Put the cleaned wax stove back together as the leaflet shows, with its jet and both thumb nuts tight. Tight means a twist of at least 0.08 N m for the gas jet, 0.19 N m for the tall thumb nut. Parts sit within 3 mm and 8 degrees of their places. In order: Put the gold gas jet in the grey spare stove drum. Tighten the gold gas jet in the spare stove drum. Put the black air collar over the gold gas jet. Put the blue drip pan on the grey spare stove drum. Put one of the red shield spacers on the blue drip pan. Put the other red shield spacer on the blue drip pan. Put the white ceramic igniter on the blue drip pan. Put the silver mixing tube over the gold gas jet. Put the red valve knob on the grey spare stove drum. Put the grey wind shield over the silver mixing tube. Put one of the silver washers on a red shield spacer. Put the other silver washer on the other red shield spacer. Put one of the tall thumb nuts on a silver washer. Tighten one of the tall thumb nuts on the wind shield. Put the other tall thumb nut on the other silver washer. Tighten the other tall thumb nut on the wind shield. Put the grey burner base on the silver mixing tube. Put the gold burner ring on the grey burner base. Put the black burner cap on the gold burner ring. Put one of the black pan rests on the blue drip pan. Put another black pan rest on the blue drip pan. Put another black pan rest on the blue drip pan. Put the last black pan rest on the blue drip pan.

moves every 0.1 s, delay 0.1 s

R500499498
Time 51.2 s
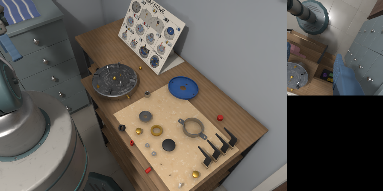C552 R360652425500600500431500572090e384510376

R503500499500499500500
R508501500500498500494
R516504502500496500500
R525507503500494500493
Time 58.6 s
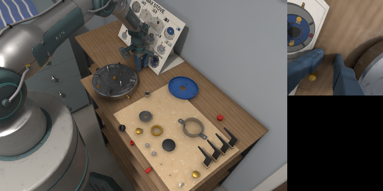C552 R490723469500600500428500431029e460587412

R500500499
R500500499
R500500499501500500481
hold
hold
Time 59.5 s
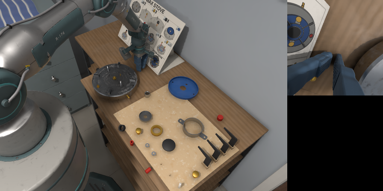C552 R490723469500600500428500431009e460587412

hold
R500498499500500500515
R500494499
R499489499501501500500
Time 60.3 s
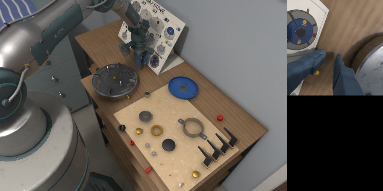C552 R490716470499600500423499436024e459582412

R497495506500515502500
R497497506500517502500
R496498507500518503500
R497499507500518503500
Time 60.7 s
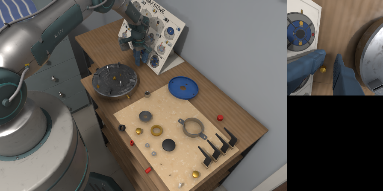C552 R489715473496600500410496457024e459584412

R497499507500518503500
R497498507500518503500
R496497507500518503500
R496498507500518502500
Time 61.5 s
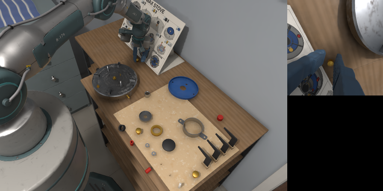C552 R486715481488599504401488510024e459590413

R496498506500518502500
R496498507500518503500
R497499507500518503500
R498499506500516502500
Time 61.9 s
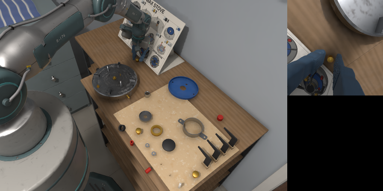C552 R484716484486599507408485537024e458593413

R498498505500513502500
R498498503501510502500
R499498502501506501500
R499498500
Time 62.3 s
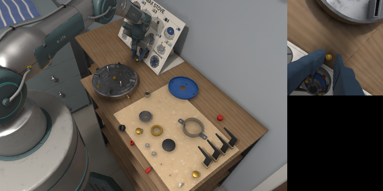C552 R484715486485598509416482551024e458594413

R499499499500501500500
hold
hold
R500499498
R501500499
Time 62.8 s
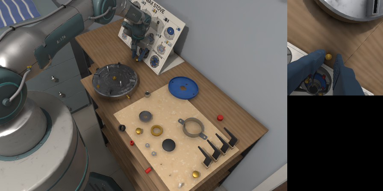C552 R484716487485598509416482551024e458594413

R502503500500499500500
R502505500
R502506500
R501507500
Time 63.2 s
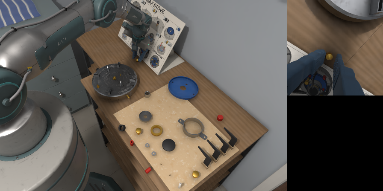C552 R484718487485598509416482551024e458599413

R500507500
R500506499
R500505498
R501504498
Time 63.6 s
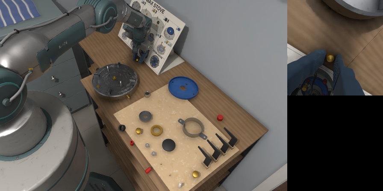C552 R485721488485598509416483551024e458603412

R500503498
R500503498
hold
hold
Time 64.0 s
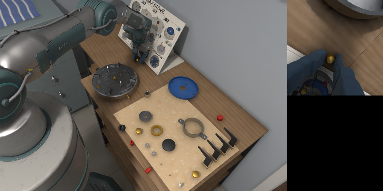C552 R485723488485599509416483551024e458605412

hold
R500500499500500500497
hold
R500501499
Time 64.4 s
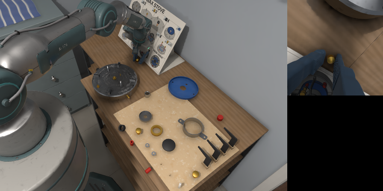C552 R485723488485599509416483551024e458605412

R501501498501500500507
hold
hold
R500502498500500499496
hold
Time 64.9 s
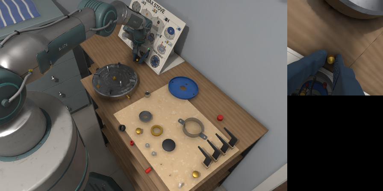C552 R485723488485598509416482551021e458605412

hold
hold
R500502498500500500497
hold
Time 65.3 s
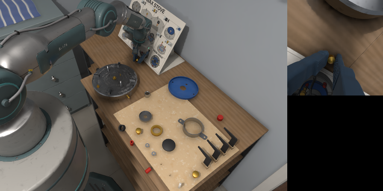C552 R485723488485599509416483551016e458605412

hold
R500502498
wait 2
R500500498
R500497498
R499492497
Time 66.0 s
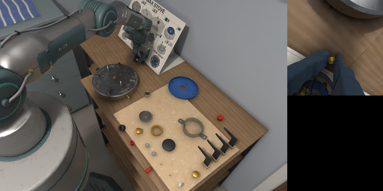C552 R485723488485599509416483551016e458605412

R498486496
R497479494
R496474490
R494470486
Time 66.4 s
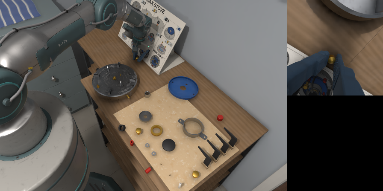C552 R484717486485599509416483551016e458593413

R493468482
R491469478500499500500
R489471476
R485477472499497501500
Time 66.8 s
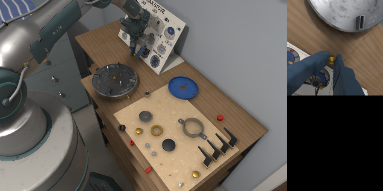C552 R481704479486599510415483550016e458572411

R482485468499496501500
R479493464500495501500
R476498461500494501500
R475499460500494502500
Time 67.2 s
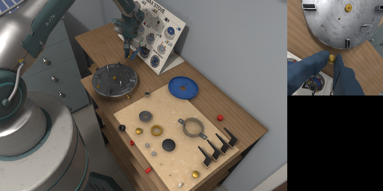C552 R473699465485598509412482545016e456558408

R476499462500494502500
R479500466500495501500
R481503470499496501500
R484506477499497501500
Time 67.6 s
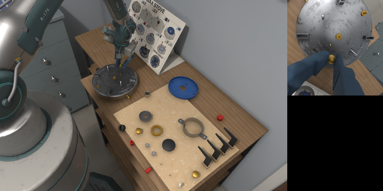C552 R463700450482598508409481538016e454551405

R488508484500498500500
R491509488500499500500
R493508491
R495505495
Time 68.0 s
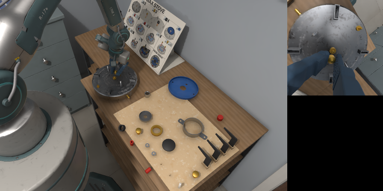C552 R459704444482598507408481535016e454553406

R496502497
R498500497
hold
hold
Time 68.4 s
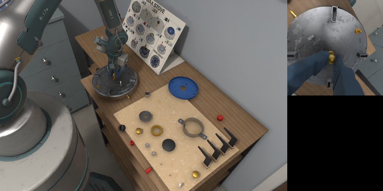C552 R457705443482598507408481535016e453553407

hold
R499499499
R499500500501500501500
R499501500502500502500
R499502499503500502500
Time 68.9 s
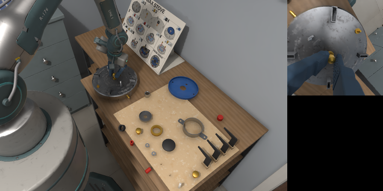C552 R457706443481598508409479535016e454554407

R499501499
R499500499502500500500
R499499499501500500500
hold
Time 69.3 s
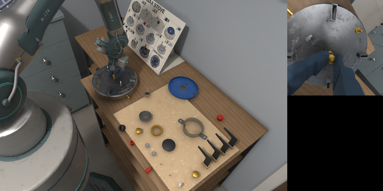C552 R457707443480597511409477534016e455554407

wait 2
R500499499
hold
R500499498
hold
R501499498
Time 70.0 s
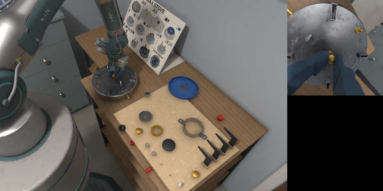C552 R457707443480597511409477535016e455554407

hold
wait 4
R500499498
R500500498
hold
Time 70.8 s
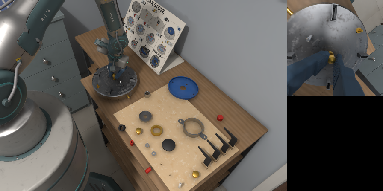C552 R457707443480597511409477535016e455555407

R500500499
R500501499
hold
R500500499
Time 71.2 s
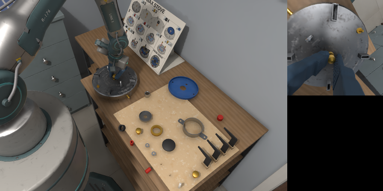C552 R457708443480597511409477535016e455556407

R500500499
hold
hold
hold
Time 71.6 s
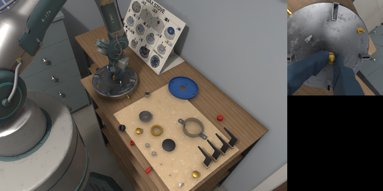C552 R457708443480597511409477535016e455556407

R500499498500500500507
hold
hold
hold
hold
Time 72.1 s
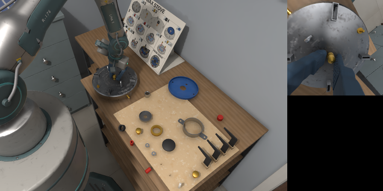C552 R457708443480597511409477535023e455556407

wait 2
R499499499
R499499499500500499500
R498499499499500497500
R499499498497500494500
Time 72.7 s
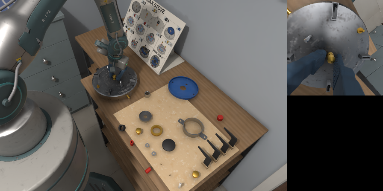C552 R457709443481598510409479535023e454556407

R499499498496500492500
R499499499495500491500
R500499499495500490500
R501499499496500491500
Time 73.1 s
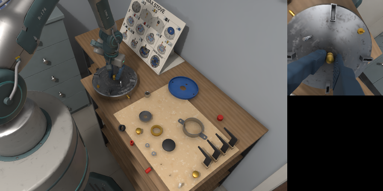C552 R457709443494600503407494536023e448555410

R500498499497501494500
R500498498499498497500
R500498497500494499500
R500499497500489500500
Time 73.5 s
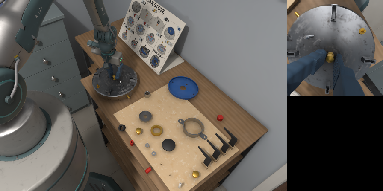C552 R457709443500600501405500532023e445555411

R500499497500484500500
R500499496500480500500
R500498496500478500500
R500498497500478500500
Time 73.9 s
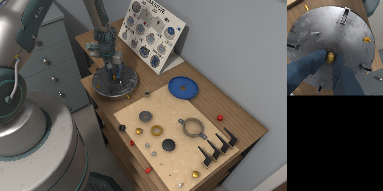C552 R457709442500600500400500505023e445554411

R500498497500478500500
R500499497500478500500
R500499497500478500500
R500499497500478500500
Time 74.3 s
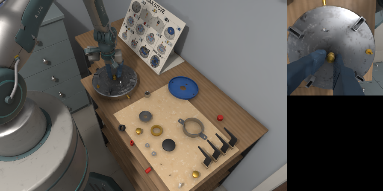C552 R457709441500600500404500471023e445554411

R500499497500478500500
R501499497500479500500
R501499497500479500500
R501499497501478500500
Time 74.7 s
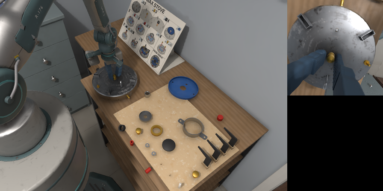C552 R457709441500600500419500442023e446554411

R502498497501478500500
R502498497500478500500
R501499497500478500500
R501499497500478499500
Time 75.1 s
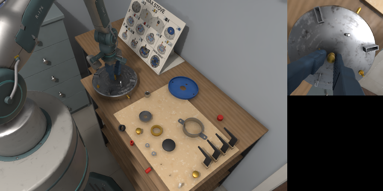C552 R458709440499600500442500418023e446554410

R502499497500478499500
R502499498500478500500
R502499498500479500500
R502499499500479500500
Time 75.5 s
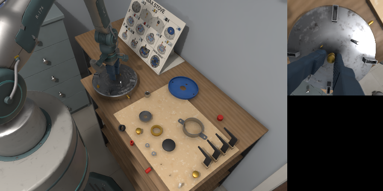C552 R459709439500600500472500404023e447554410

R502499499500478500500
R502498498500478500500
R502498498500478500500
R502499499500478500500
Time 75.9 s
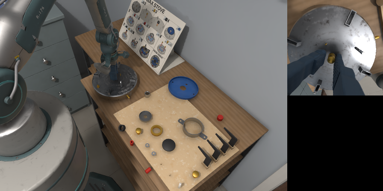C552 R459709439500600500505500400023e447554410

R502499499500478500500
R502499499500478500500
R502498500501479500500
R502498500501479500500
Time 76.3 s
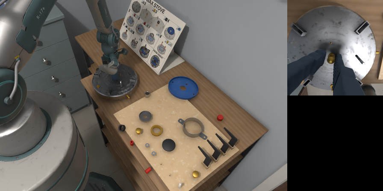C552 R460709440500600500538500407023e448554410

R502498499500478500500
R501499499500478500500
R501499500500479499500
R501499500500482499500
